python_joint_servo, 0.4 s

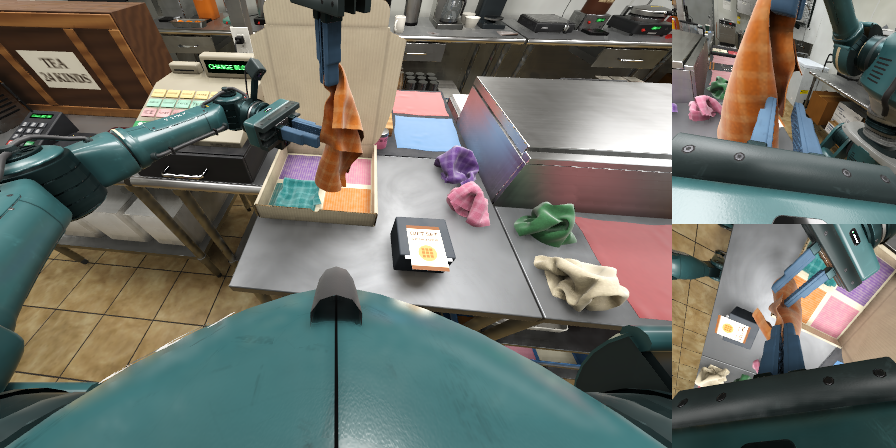R joints 124 3 -103 60 -55 99 -68, 486 11 370, 0 0 -100, 82 57 0, 2. L joints 79 31 -85 66 -8 84 -95, 479 34 274, -48 -88 0, -88 48 0, 19. Torso joints 435. Base. Head 0 52. Camera 104 0 496, 62 0 -79, 0 -100 0
right.servo_j([2.172, 0.049, -1.792, 1.052, -0.961, 1.721, -1.192])
right.gripper.move(0.002)
left.servo_j([1.375, 0.539, -1.477, 1.147, -0.138, 1.462, -1.649])
left.gripper.move(0.019)
torso.move(0.435)
base.move(0.000, 0.000, 0.000)
head.move(0.001, 0.908)

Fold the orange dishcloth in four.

right.servo_j([2.172, 0.049, -1.792, 1.051, -0.961, 1.722, -1.193])
right.gripper.move(0.000)
left.servo_j([1.370, 0.543, -1.476, 1.175, -0.141, 1.439, -1.649])
left.gripper.move(0.013)
head.move(-0.002, 0.906)
